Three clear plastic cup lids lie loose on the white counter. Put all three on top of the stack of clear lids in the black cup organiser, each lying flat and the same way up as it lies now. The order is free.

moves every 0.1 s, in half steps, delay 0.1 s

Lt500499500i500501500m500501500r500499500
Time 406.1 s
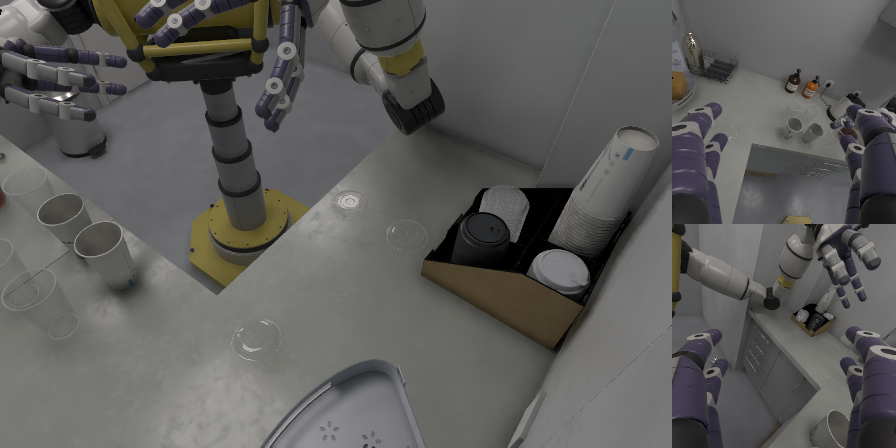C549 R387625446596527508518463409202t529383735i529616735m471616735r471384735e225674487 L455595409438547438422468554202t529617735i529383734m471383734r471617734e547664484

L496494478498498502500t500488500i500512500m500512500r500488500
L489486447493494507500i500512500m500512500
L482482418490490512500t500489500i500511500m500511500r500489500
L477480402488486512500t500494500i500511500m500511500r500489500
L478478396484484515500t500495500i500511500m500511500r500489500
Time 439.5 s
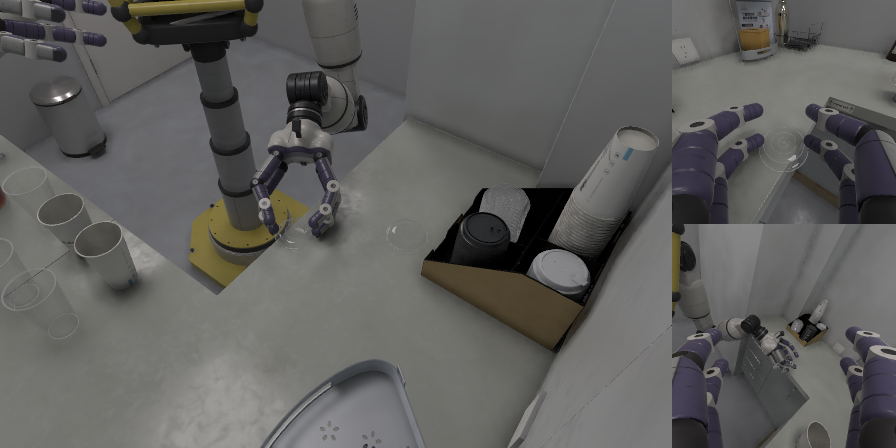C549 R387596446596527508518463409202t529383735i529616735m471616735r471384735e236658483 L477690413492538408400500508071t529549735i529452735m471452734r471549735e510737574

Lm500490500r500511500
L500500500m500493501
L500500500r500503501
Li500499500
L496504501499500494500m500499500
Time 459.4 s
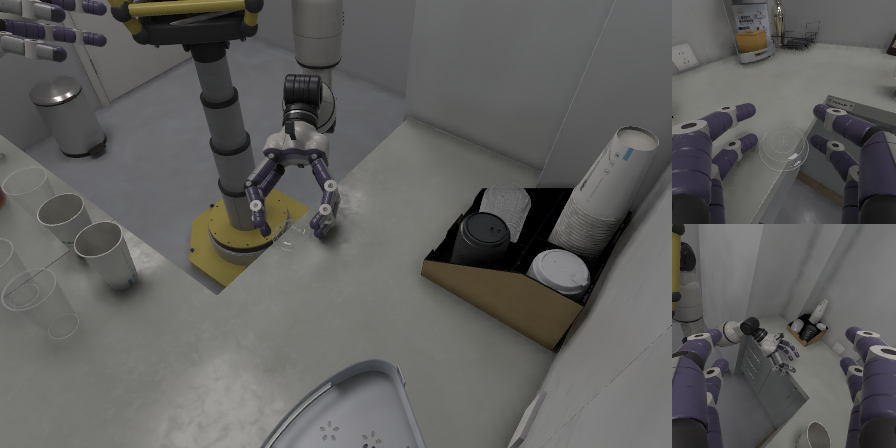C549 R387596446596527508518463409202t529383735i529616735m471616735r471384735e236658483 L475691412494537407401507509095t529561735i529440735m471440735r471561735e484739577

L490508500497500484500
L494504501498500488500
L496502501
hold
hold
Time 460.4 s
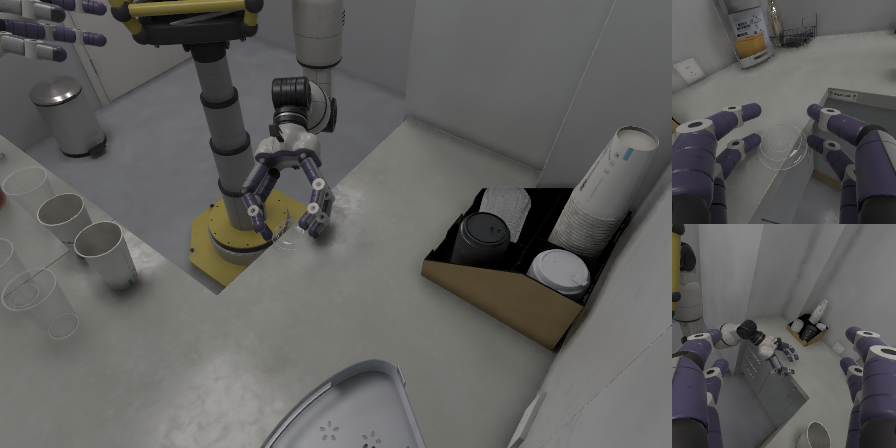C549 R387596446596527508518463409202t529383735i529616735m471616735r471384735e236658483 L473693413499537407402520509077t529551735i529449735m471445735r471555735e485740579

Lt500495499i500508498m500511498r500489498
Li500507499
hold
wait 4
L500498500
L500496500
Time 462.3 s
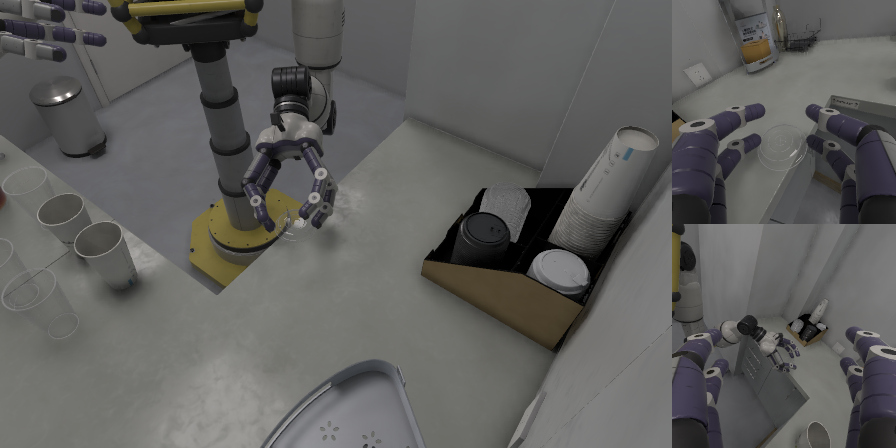C549 R387596446596527508518463409202t529383735i529616735m471616735r471384735e236658483 L477684414502536407402520505066t529548734i529456733m471446734r471553734e484739573

L576444518502472500500
L584446518500468500500
L588452518500468498500e474486452
L594454519502466498500e481484450
L596458518502464500500e485482448
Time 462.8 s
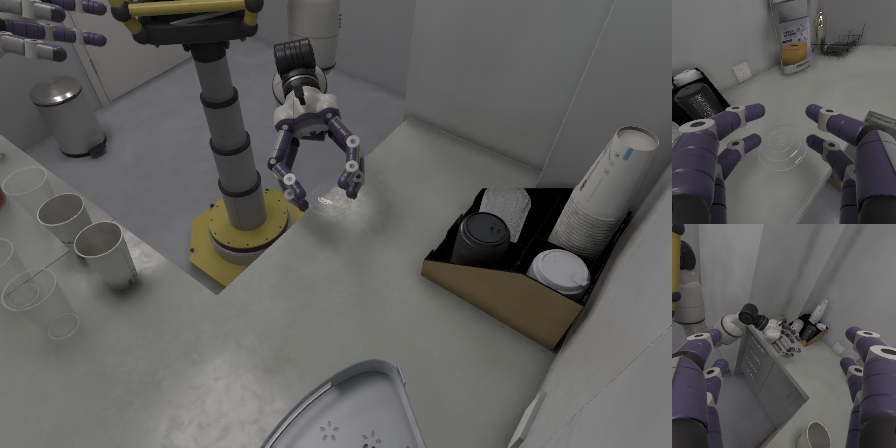C549 R387596446596527508518463409202t529383735i529616735m471616735r471384735e236658483 L497670418523536410403519483066t529548734i529456733m471446734r471553734e477736562

L600460518500464500500e489482447
L600464516500464498500e493482446
L600470514502466498500e500482449
L593472513502468498500e506480450
L597474512500466498500e510480452
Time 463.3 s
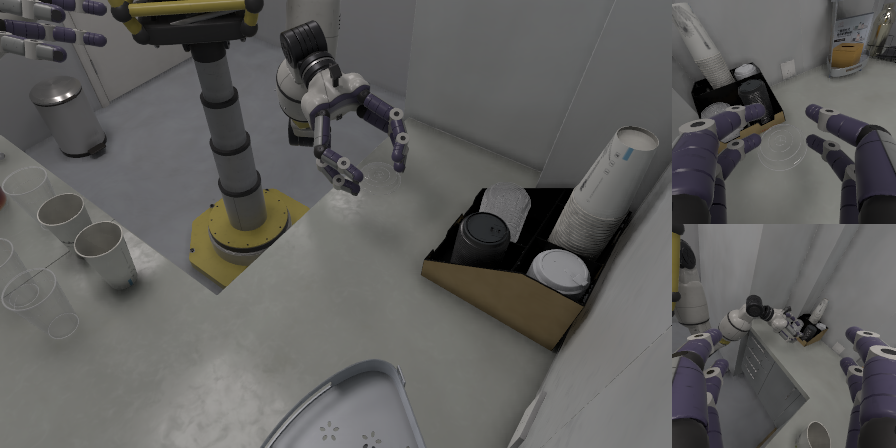C549 R387596446596527508518463409202t529383735i529616735m471616735r471384735e236658483 L524660423547537420412519457066t529548734i529456733m471446734r471553734e477731549

L605476509500466498500e516480451
L605480507500468498500e523480454
L604482505500470498500e529480457
L604488501500474498500e534482464
L605494495500476498500e537482469
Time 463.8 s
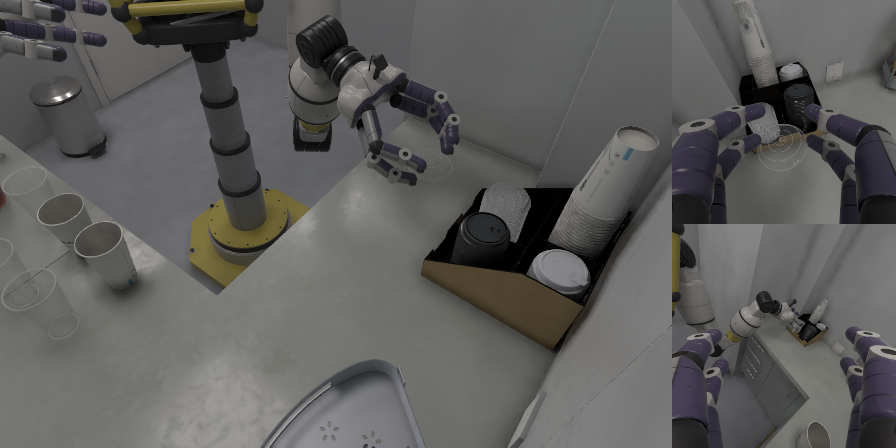C549 R387596446596527508518463409202t529383735i529616735m471616735r471384735e236658483 L551654426567537435426519435066t529548734i529456733m471446734r471553734e482726536

L594502490500482498500e537488478
L581508486500486498500e536492486
L564516481
L547516480
L526510487
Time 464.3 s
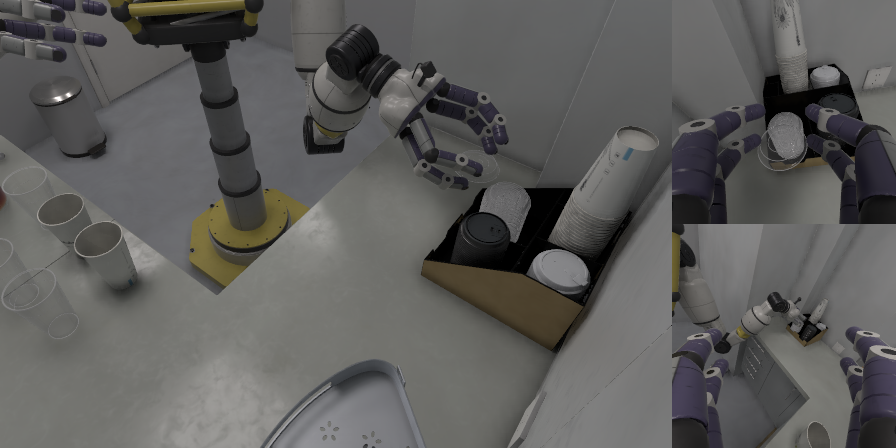C549 R387596446596527507517463409202t529383735i529616735m471616735r471384735e236658483 L574655424575538446436519426066t529548734i529456733m471446734r471553734e491723530

hold
hold
hold
hold
L512500488
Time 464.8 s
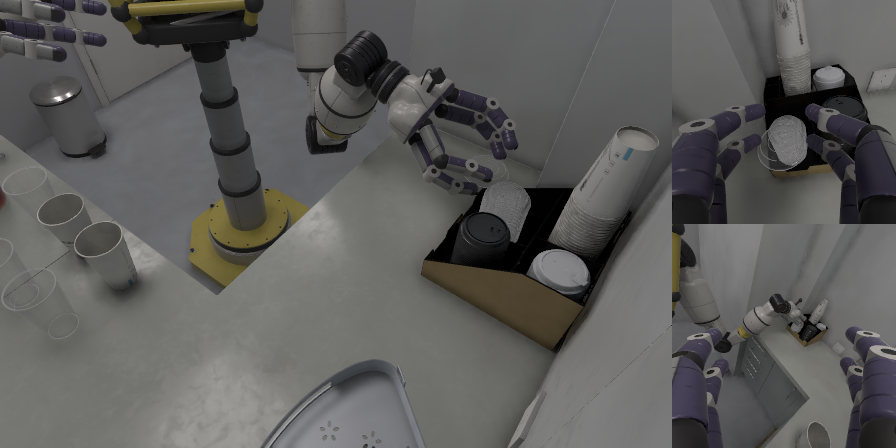C549 R387596446596527508518463409202t529383735i529616735m471616735r471384735e236658483 L578657422575537445436520425066t529548734i529456733m471446734r471553734e492723531

L527500477
L537502467
L539504465e528488483
L533508468e525492492
L526514473e518498499
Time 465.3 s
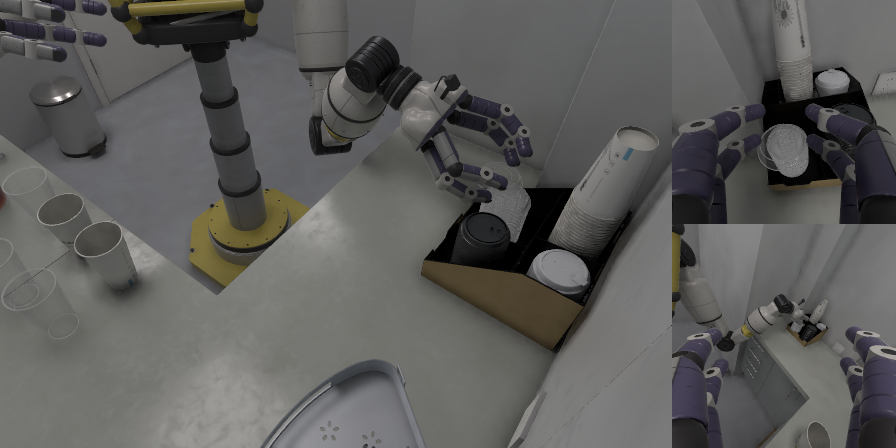C549 R387596446596527508518463409202t529383735i529616735m471616735r471384735e236658483 L585657416576537446437520425066t529548734i529456733m471446734r471553734e496721527

L515520481
L508524488
L503524495
L502522498
L500516498
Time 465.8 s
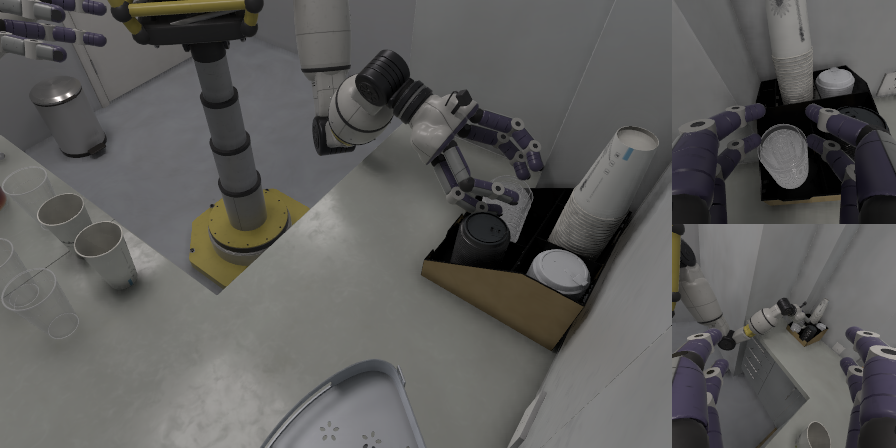C549 R387596446596527508518463409202t529383735i529616735m471616735r471384735e236658483 L589662411575537446437520425066t529548734i529456733m471446734r471553734e498721528

L500512500
L500508500
Lr500491499
Lt500502500i500497500m500507499r500494499
Lt500506501i500491501m500502500r500499500
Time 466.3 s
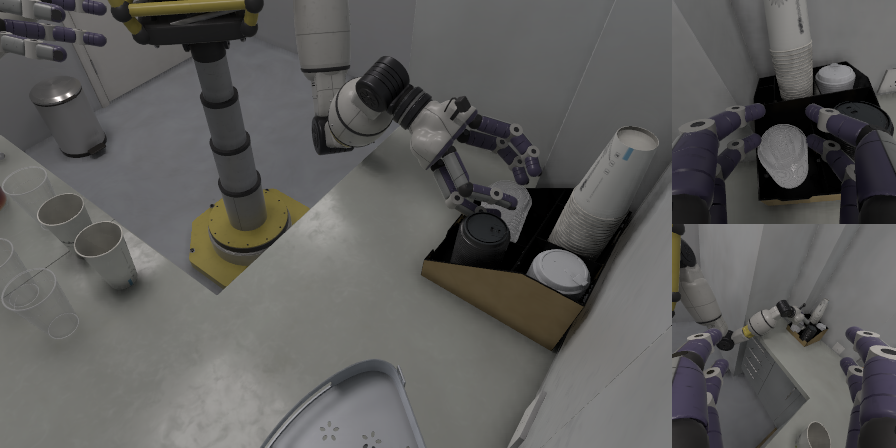C549 R387596446596527508518463409202t529383735i529616735m471616735r471384735e236658483 L589665411575537445436520425066t529548734i529456733m471446734r471553734e498722530

Lt500508501i500488502m500498500r500503500
Li500490501m500497500
Lt500504500r500502500
hold
Li500499500
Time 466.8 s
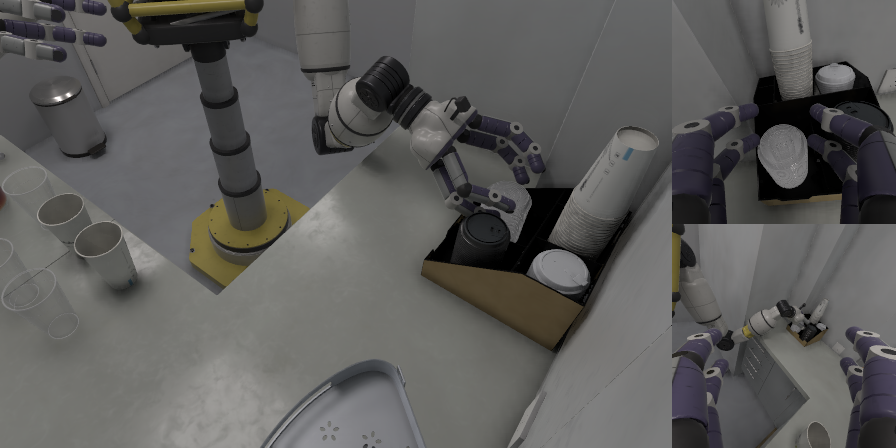C549 R387596446596527508518463409202t529383735i529616735m471616735r471384735e236658483 L589665411575537445436520425085t529556735i529445734m471444734r471556734e498722530

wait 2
L495488507
L490474512
L480466524e497494492
L468466536e491498497
L450476551e475508510
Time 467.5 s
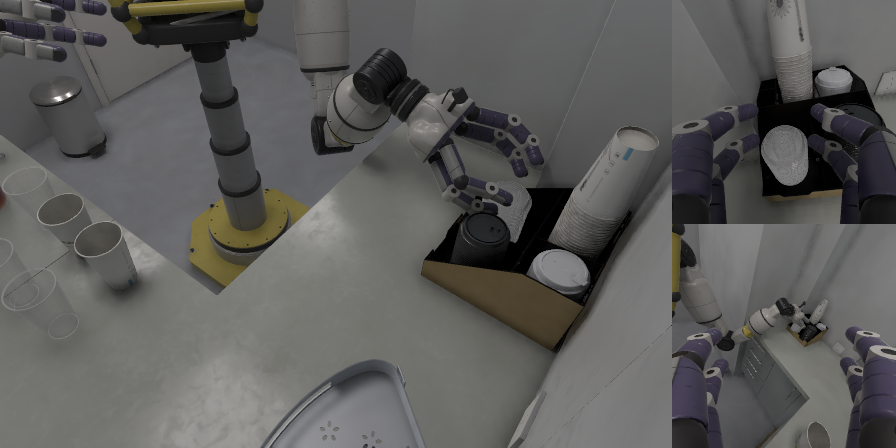C549 R387596446596527508518463409202t529383735i529616735m471616735r471384735e236658483 L586660414575536445436520426087t529557734i529444734m471443734r471556734e497722529

L435484560t500506500i500493500m500494500r500506500e463514520
L429484563t500508500i500491500m500492500r500508500e457514519
L433478558e459506509
L443470548r500504500e466496493
L455466536
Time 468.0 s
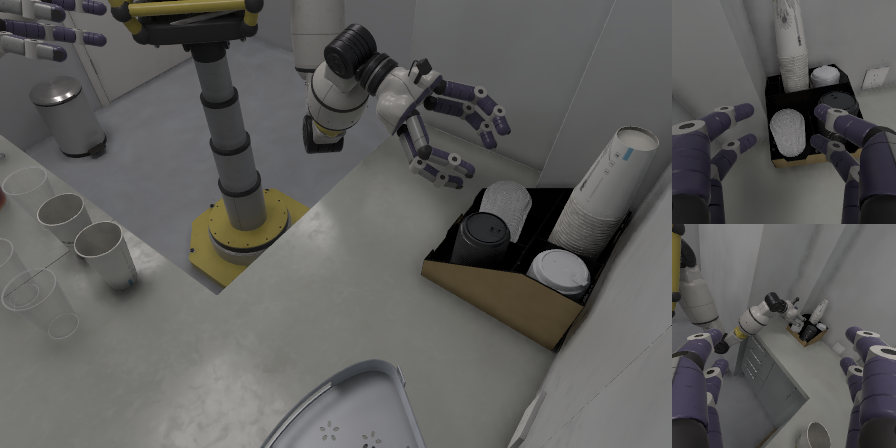C549 R387596446596527508518463409202t529383735i529616735m471616735r471384735e236658483 L570654429575536444436519426102t529564734i529436734m471437734r471563734e489725534

L477478518
L495492505
hold
hold
hold
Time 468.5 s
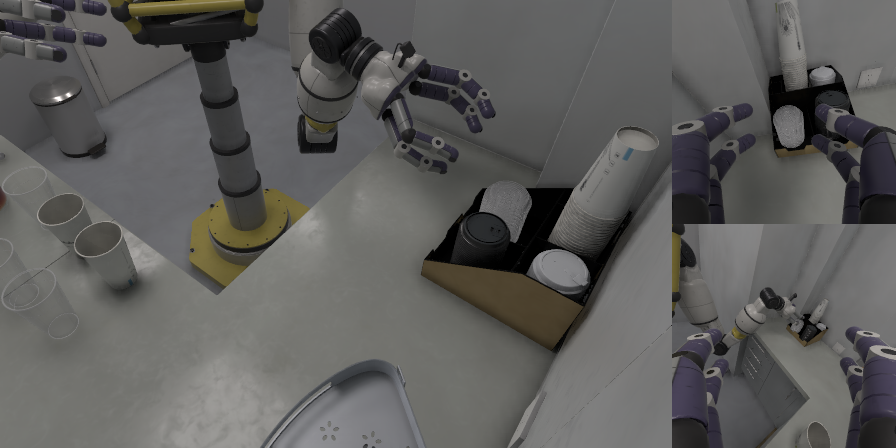C549 R387596446596527508518463409202t529383735i529616735m471616735r471384735e236658483 L565650433575537445436520426104t529564734i529435734m471436734r471564734e485724532

hold
L500500500
hold
hold
hold
